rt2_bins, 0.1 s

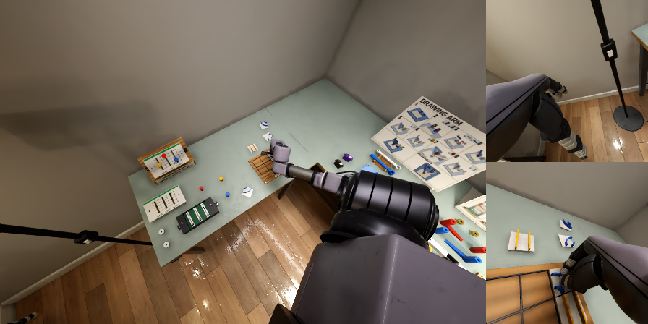R 320 -589 28, 7 -3 -100, 39 -92 6, 0, tips 15 40 124, 21 54 125, 5 54 125, -12 42 56, -28 40 51. L 593 424 213, 0 0 -100, -100 0 0, 96, tips 15 12 123, 26 -105 124, 5 -106 125, -16 -106 122, -40 -102 103. Base. Camera 194 -56 882, 24 -41 -88, -86 -52 0

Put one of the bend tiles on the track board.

0 128 128 128 128 128 128 255 128 128 128 128 128 128 128 129 129 128 128 128 128 128 128 128 128 128 128 128 128 0 128 128 128 128 128 128 128 128 128 128 128 128 128 128 128 128 128 128
